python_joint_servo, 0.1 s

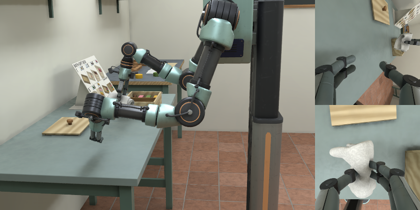R joints 18 5 105 8 -109 93, 533 -250 149, 22 5 -97, -1 -100 -5, 14, tips 0 -23 146, 12 8 147, -12 8 146. L joints 13 14 86 66 -88 84, 522 142 111, 15 -79 -60, -21 -61 76, 50, tips 0 34 146, 12 -33 147, -12 -33 147. Torso joints 800. Base. Camera 110 1551 563, 13 -96 -24, -99 -13 -2
right.servo_j([0.309, 0.091, 1.829, 0.148, -1.909, 1.630])
right.gripper.move(0.014)
right.move_thumb(0.000, -0.023, 0.146)
right.move_index(0.012, 0.008, 0.147)
right.move_middle(-0.012, 0.008, 0.146)
left.servo_j([0.225, 0.240, 1.497, 1.152, -1.530, 1.464])
left.gripper.move(0.050)
left.move_thumb(0.000, 0.034, 0.146)
left.move_index(0.012, -0.033, 0.147)
left.move_middle(-0.012, -0.033, 0.147)
torso.move(0.800)
base.move(0.000, 0.000, 0.000)

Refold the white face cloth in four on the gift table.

right.servo_j([0.307, 0.041, 1.808, 0.114, -1.900, 1.616])
right.gripper.move(0.000)
right.move_thumb(0.000, 0.000, 0.136)
right.move_index(0.012, -0.008, 0.139)
right.move_middle(-0.012, -0.007, 0.139)
left.move_thumb(0.000, 0.035, 0.146)
left.move_index(0.012, -0.032, 0.147)
